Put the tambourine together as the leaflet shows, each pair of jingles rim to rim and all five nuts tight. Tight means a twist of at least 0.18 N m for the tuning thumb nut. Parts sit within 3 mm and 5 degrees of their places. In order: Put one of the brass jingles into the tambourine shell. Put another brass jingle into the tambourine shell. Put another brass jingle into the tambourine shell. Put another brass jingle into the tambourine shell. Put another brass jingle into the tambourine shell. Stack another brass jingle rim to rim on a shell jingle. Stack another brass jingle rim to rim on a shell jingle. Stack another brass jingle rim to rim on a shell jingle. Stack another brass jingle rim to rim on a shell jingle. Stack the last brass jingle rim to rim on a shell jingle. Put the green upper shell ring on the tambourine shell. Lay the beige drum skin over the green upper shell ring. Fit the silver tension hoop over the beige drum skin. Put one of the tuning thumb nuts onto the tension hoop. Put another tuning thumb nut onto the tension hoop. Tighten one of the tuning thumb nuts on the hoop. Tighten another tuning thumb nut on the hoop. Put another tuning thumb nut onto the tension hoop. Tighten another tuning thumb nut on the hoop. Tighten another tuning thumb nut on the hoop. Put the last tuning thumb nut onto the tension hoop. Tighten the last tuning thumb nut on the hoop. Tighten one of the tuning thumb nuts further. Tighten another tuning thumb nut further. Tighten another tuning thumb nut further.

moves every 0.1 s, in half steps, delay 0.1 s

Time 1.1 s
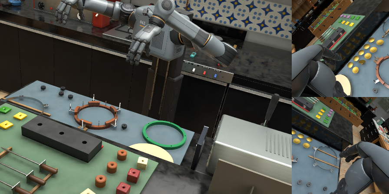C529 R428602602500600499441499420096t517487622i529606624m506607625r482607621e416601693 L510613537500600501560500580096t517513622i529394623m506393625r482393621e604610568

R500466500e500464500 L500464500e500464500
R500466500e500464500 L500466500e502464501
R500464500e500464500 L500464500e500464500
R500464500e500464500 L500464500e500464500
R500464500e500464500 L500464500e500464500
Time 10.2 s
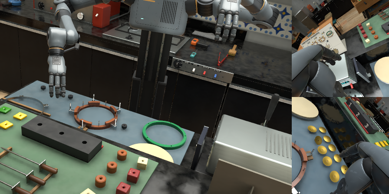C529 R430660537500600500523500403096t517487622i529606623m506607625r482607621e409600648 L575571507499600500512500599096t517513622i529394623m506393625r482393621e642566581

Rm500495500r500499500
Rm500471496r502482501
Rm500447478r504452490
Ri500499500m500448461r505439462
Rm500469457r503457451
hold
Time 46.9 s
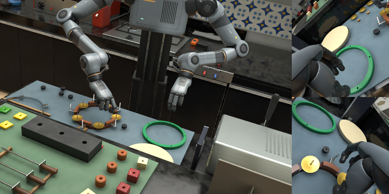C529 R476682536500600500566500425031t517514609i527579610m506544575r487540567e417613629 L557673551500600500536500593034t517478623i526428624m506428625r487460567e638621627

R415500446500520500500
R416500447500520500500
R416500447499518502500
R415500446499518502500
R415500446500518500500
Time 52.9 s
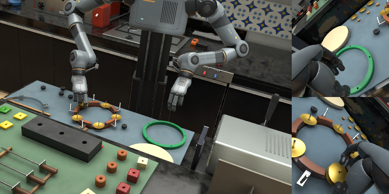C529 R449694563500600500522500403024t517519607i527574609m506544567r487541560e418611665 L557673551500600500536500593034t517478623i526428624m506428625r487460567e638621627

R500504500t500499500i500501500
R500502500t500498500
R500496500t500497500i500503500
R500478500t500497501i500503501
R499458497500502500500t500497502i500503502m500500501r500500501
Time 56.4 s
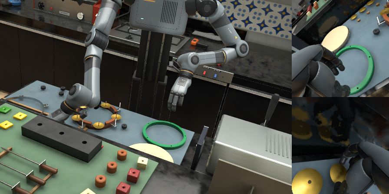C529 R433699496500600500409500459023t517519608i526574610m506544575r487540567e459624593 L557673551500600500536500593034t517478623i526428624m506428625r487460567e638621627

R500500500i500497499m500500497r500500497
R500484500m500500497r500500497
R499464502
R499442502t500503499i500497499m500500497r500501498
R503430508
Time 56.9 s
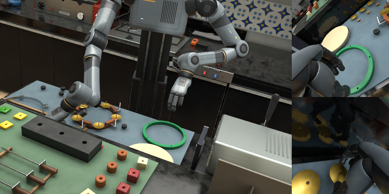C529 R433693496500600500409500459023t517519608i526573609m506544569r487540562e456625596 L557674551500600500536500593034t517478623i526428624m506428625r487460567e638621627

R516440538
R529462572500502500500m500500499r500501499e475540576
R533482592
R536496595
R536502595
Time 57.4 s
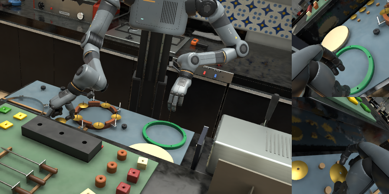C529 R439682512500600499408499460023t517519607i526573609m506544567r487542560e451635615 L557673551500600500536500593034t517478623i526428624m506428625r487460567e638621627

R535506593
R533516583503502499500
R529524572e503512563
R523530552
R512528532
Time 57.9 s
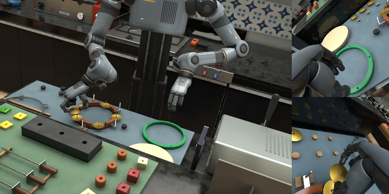C529 R447685533500600500408500461023t517519607i526573609m506544567r487542560e452639632 L557673551500600500536500593034t517478623i526428624m506428625r487460567e638621627

R506518516
hold
hold
hold
R500504500
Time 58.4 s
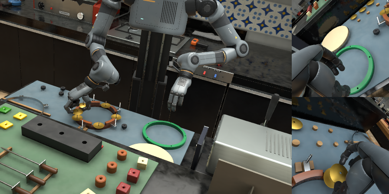C529 R449689537500600500408500461023t517519607i526573609m506544567r487542560e452640636 L557674551500600500536500593034t517478623i526428624m506428625r487460567e638621627

R500508500
R500512500
R500514500
R500516500
R500516500
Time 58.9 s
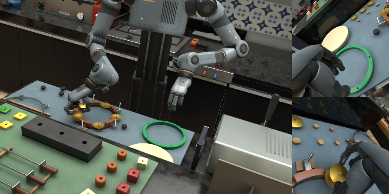C529 R449692537500600500408500461023t517519607i526573609m506544567r487542560e453640636 L557673551500600500536500593034t517478623i526428624m506428625r487460567e638621627

R500516500
R500516500
R500512500t500501500i500499500m500500502r500499501
Rt500497501i500503501m500500505r500499504
Rt500495502i500505502m500500506r500499505
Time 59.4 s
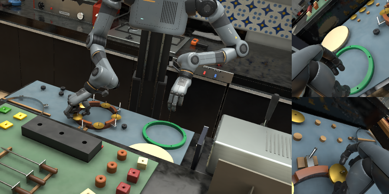C529 R449696537500600501408500461023t517519607i526573609m506544568r487542560e453640636 L557673551500600500536500593034t517478623i526428624m506428625r487460567e638621627

R500498500t500494501i500506501m500500506r500499505
R500480500t500497501
R501456498
R499442482
R498440460e495494458
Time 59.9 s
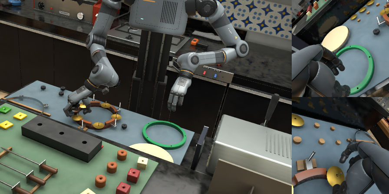C529 R449691537500600500408500461031t517514609i527579610m506543575r487540566e453640636 L557673551500600500536500593034t517478623i526428624m506428625r487460567e638621627

R501460430e498488431
R499486405500498500500
R499498394
R499500394
R499502399
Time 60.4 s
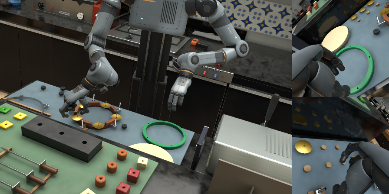C529 R449682517500600501408500460031t517514609i527579610m506544575r487540566e455636616 L557673551500600500536500593034t517478623i526428624m506428625r487460567e638621627

R500508403
R499528419497498501500
R500546436
R496548459
R497538477
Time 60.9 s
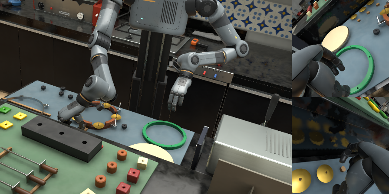C529 R449688493500600501409500460031t517514609i527579610m506544575r487540566e463625592 L557673551500600500536500593034t517478623i526428624m506428625r487460567e638621627

R499522493
R500506500
hold
hold
R500514500
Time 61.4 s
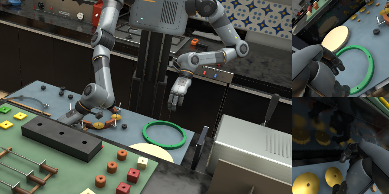C529 R449693490500600500409500459031t517514609i527579610m506544575r487540566e467621588 L557673551500600500536500593034t517478623i526428624m506428625r487460567e638621627

R500526500
R500526500
R500520500t500502498i500497499
R500510500t500508498i499491499
R499504502t500510499i499491500
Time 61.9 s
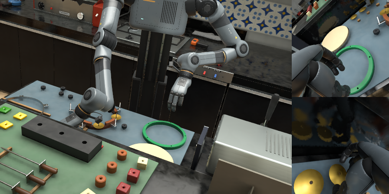C529 R449699490500600500409500459030t517514609i527579610m506544575r487540566e470619586 L557674551500600500536500593034t517478623i526428624m506428625r487460567e638621627

Rt500503499i500497499m500500498r500500499
R499504502t501502499i500498498m500500497r500500497
Ri500498498m500500497
R500500500m500500497r500500497
R500482500m500500497r500500497
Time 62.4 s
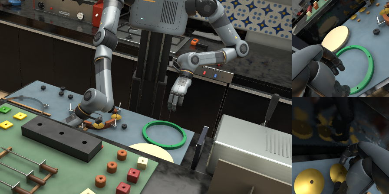C529 R449699490500600500409500459023t517519607i526573608m506544573r487540564e470619585 L557673551500600500536500593034t517478623i526428624m506428625r487460567e638621627

R500460500
R502436505500496500500m500500497r500501498
R505424518500490500500e453530542
R516442551502484501500
R530470586503480499500
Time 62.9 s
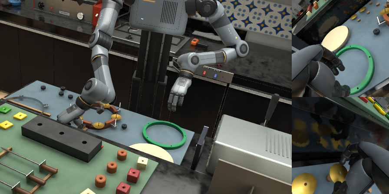C529 R449686491500600499410500456023t517519607i526574608m506544568r487541560e462625592 L557674551500600500536500593034t517478623i526428624m506428625r487460567e638621627

R534488601501480498500
R537496604500480500500
R538502605502480501500e474532602
R537502604503480499500e473522600
R535502603503478499500e477514599
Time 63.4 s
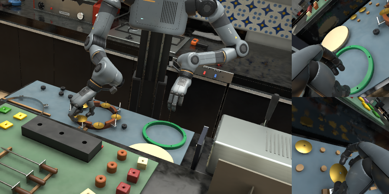C529 R459682520500600499421499439023t517519607i526574608m506544568r487541560e452639626 L557674551500600500536500593034t517478623i526428624m506428625r487460567e638621627

R537502604501478498500e482506599
R537502604501480498500e482498599
R537502604503480499500t500503500i500497500m500501499r500501499e481490597
R537502604502478501500e480482594
R536504601500478500500e479476591
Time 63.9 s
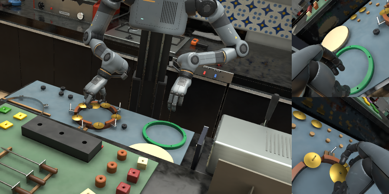C529 R467682546500600500433500425023t517519608i526573609m506544568r487541560e447638648 L557673551500600500536500593034t517478623i526428624m506428625r487460567e638621627

R533514594501482498500e481472581
R529522581503484499500e485470568
R521528560503488499500e489476548
R512528536500492500500
R506520516500496500500t500503499i500497499
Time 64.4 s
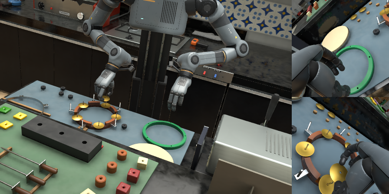C529 R475686569500600500447500415022t517520608i526572609m506545567r487542559e443631668 L557673551500600500536500593034t517478623i526428624m506428625r487460567e638621627

hold
hold
Rt500502500i500498500
Ri500498500
Rt500502501i500498501m500499508r500498507
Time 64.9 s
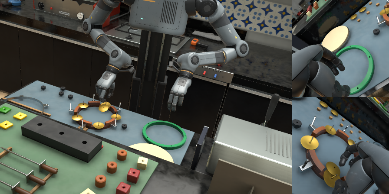C529 R476689571500600500448500414017t517523607i526569608m506545567r487542559e442630670 L557674551500600500536500593034t517478623i526428624m506428625r487460567e638621627

Rt500501500i500499500m500499507
Ri500499501r500499504
Rt500496505i500505508r500500501
Rt499485514i501519516
Rt500475516i503532514m500500501r500500501
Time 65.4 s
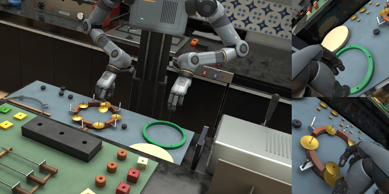C529 R476689571500600500448500414016t517524609i526569611m506544574r487540565e442630670 L557673551500600500536500593034t517478623i526428624m506428625r487460567e638621627

Rt500470508i502527506
Rt500478501
Ri500506498
hold
Rt500498499
hold
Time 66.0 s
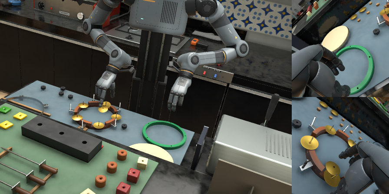C529 R476689571500600500448500414068t516489622i529602625m506544575r487540566e443630670 L557673551500600500536500593034t517478623i526428624m506428625r487460567e638621627

R500492500t501503501i500497500
R498472499501496498500t500509501i499492500
R497460497502486496500t500514502i499490500
R494468489503464493500t500515501i499492499
R491482481503444488500t500513500i499492499e419452479
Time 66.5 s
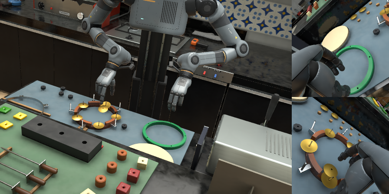C529 R476684571501600501452501412055t517497623i528593626m506544575r487540566e440629670 L557673551500600500536500593034t517478623i526428624m506428625r487460567e638621627

R489490475504436486500t500511500i499490500e408440465
R489494475507436485500t500502500i500497500e412434452
R490496474505436485500t500499500i500499500e418428439
R493500473505436485500t500499500i500499500
R492502474507436485500t500504500i499495500m500500499r500500499
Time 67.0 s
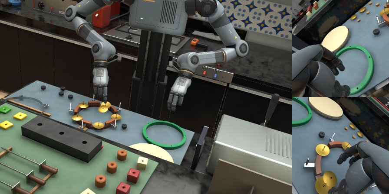C529 R474681565510599509509508401039t517509624i527584625m506544575r487540566e418613659 L557673551500600500536500593034t517478623i526428624m506428625r487460567e638621627

R490504474507438485500t500505500i499494500m500500497r500500497
R487510475505438485500t500501500i500499500m500500501r500500501
R489516480505438485500t500501500i500498500m500500501r500500501e485458412
R495520491507438485500i500501500m500500502r500500502e501490428
R504522502506444487500i500501500
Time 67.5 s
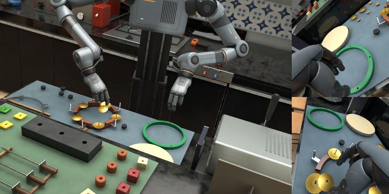C529 R472683559513597522565508424033t517511624i527580625m506544574r487540566e407596634 L557674551500600500536500593034t517478623i526428624m506428625r487460567e638621627

R507528508502462490500
R505528509501482494500
R502514505501494498500
R499504502
hold
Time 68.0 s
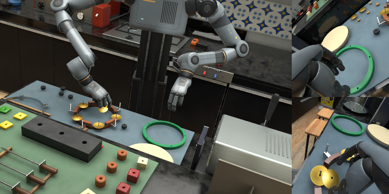C529 R473689560513595528585504447033t517512624i527580625m506544575r487540567e410600627 L557673551500600500536500593034t517478623i526428624m506428625r487460567e638621627

R500500500
R502502501
R502506501
R503510499
R503510499
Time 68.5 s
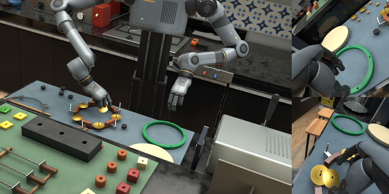C529 R473690560513595528585504447033t517512624i527580625m506544575r487540567e410601627 L557674551500600500536500593034t517478623i526428624m506428625r487460567e638621627

R502510501
R501510503
R501512503
R501512503
R502510505
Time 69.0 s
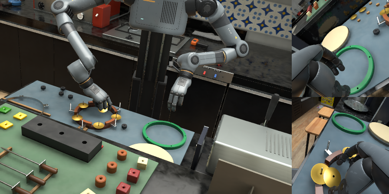C529 R474693560513595528585504447033t517512624i527580625m506544575r487540567e411603626 L557673551500600500536500593034t517478623i526428624m506428625r487460567e638621627

R502508505
R501510503
R501510503
R501508503
R501506503
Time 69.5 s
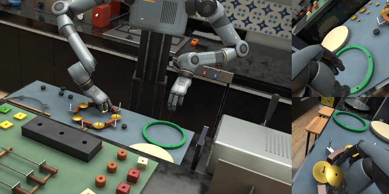C529 R474696561513595528585504447033t517512624i527580625m506544575r487540567e411604627 L557673551500600500536500593034t517478623i526428624m506428625r487460567e638621627

R500500500
Ri500501500
R498500499
hold
hold
hold
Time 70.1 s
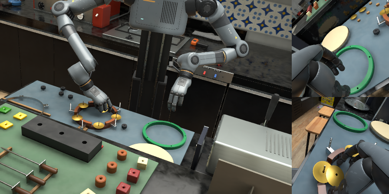C529 R474696561513595528585504447033t517512624i527581625m506544575r487540567e412604627 L557673551500600500536500593034t517478623i526428624m506428625r487460567e638621627

R500500504501502498500t500502500i500498500
R501500507499502497500t500505500i499495500m500500498r500500498
R502500505i499495500m500500497r500500497
Rt501506499i500495499m500500497r500500497
Rt501506499i500495499m500500497r500500497
Rt500506499m500500497r500500497
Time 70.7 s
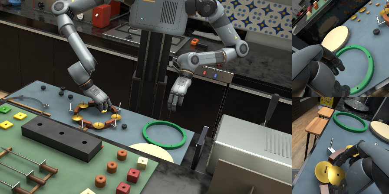C529 R474696562514595527584503446027t517516624i526576625m506544572r487540564e411604628 L557673551500600500536500593034t517478623i526428624m506428625r487460567e638621627

Ri500495500m500500497
Rm500500497r500501498
hold
Rr500501499
hold
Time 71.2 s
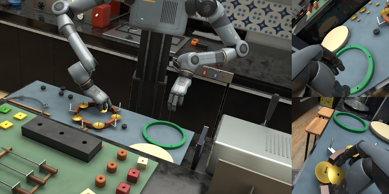C529 R474696562514595527584503446025t517517623i526575625m506544567r487541560e411604628 L557673551500600500536500593034t517478623i526428624m506428625r487460567e638621627

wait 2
R500500500
R500496500
R499492497
R498488495t501505500i500495499
R498484495t501504500
Rt500502500
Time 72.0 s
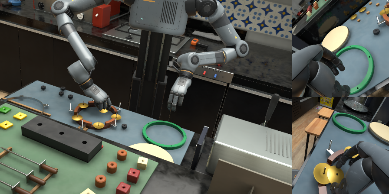C529 R474693561514595527584503446018t517522623i526570624m506544567r487541560e411603628 L557673551500600500536500593034t517478623i526428624m506428625r487460567e638621627

Rt499498501i500503501m500500506r500500506
R500500500i500503501
Rm500500506r500499505
Rr500499502
hold
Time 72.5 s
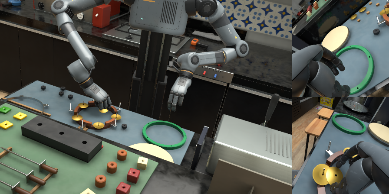C529 R474693561514595527584503446021t516520624i526572625m506543574r487540566e410603628 L557673551500600500536500593034t517478623i526428624m506428625r487460567e638621627

hold
R498488499499506502500t501501500i500499500
R499478497499516506500
R500482500499530513500
R500488504499542517500
R504490506498548519500
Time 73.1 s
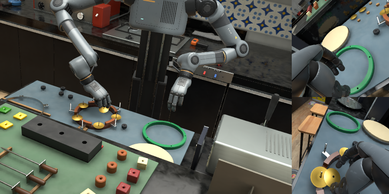C529 R474689561512596525574508433020t517521624i526571625m506543575r487540567e408599632 L557674551500600500536500593034t517478623i526428624m506428625r487460567e638621627

R506490505495548520500
R506492507495548520500
R504494506497550521500
R504494506497550521500
R505494504496546518500
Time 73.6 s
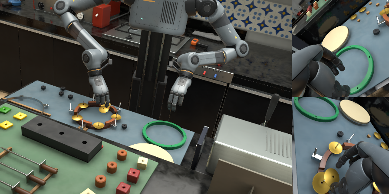C529 R474687562505598519538516409020t517521624i526571625m506543575r487540567e411606643 L557673551500600500536500593034t517478623i526428624m506428625r487460567e638621627

R501498503497530512500
hold
R500500500
hold
hold
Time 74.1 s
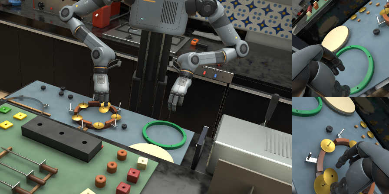C529 R475686563501599516515516402020t517521624i526571625m506543575r487540567e416614648 L557673551500600500536500593034t517478623i526428624m506428625r487460567e638621627

Rt499497500i500505501
Rt499488501i501516502
Rt499475500i502523501
Rt501473499i503527498
hold
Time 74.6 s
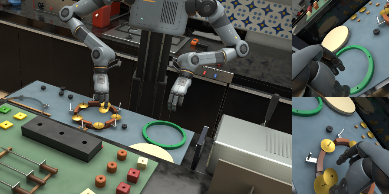C529 R475686563501599517515516403047t516503625i528591627m506543575r487540567e416614648 L557673551500600500536500593034t517478623i526428624m506428625r487460567e638621627

Rt501489497i501510497
hold
Ri500501500
hold
hold
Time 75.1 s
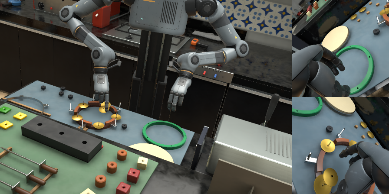C529 R475686563501599517515516403070t517488622i529606623m506543575r487540567e416614648 L557673551500600500536500593034t517478623i526428624m506428625r487460567e638621627

R500502500t499509502i499493502
R498504499502500501500t500515501i499489501
R498506499t500517497i499489501
R500508500t500513492i499490497
R502510501t500513485i499489491
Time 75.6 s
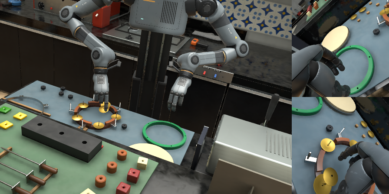C529 R474687563500598517515517403047t517504621i528593625m506543575r487540567e417614648 L557673551500600500536500593034t517478623i526428624m506428625r487460567e638621627

R500514500t500506492i499488486
R500516500t500504494i499491487
R500516500t500502497i500497493
R500514500t500502499i500500501
R500510500t500504498i500498501m500500497r500500497
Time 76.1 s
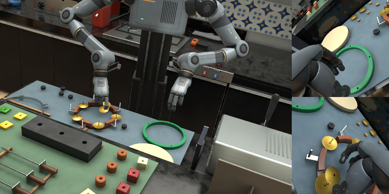C529 R474691563500598517515517403030t517514609i527578610m506543575r487540567e418616648 L557673551500600500536500593034t517478623i526428624m506428625r487460567e638621627

R500506500t500501500i500499499m500501500r500501500
Rt500502500i500497498m500500499r500500499
Rt500498500i500501499m500500502r500500502
Ri500501499
hold
R502504501
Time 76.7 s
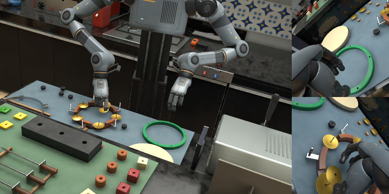C529 R474692563500598517515517403029t517515608i527577609m506544575r487540567e418616648 L557673551500600500536500593034t517478623i526428624m506428625r487460567e638621627

R502510501
R501512503
R500510500
R500510500498500499500
R500510500
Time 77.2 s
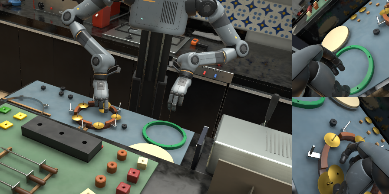C529 R475695563500599517515517403029t517515608i527578609m506544575r487540567e419618648 L557673551500600500536500593034t517478623i526428624m506428625r487460567e638621627

R500512500
R500510500
R500508500
R500508500
R500500500
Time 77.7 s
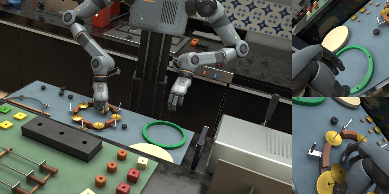C529 R475698563500599517515516403029t517515608i527578609m506544575r487540567e420619648 L557673551500600500536500593034t517478623i526428624m506428625r487460567e638621627

hold
hold
hold
hold
hold
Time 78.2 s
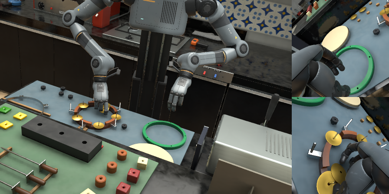C529 R475698563500599517515517403029t517515608i527578609m506544575r487540567e420619649 L557673551500600500536500593034t517478623i526428624m506428625r487460567e638621627

hold
hold
R502500496
R502500495502500501500
R500502496505500502500
R499502497511500505500
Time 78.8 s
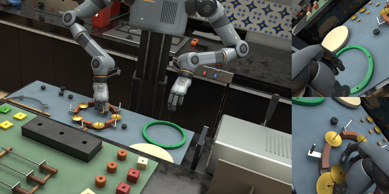C529 R475698562500598518515518403029t517515608i527578609m506544575r487540567e420619648 L557673551500600500536500593034t517478623i526428624m506428625r487460567e638621627

R500502500
hold
hold
hold
hold
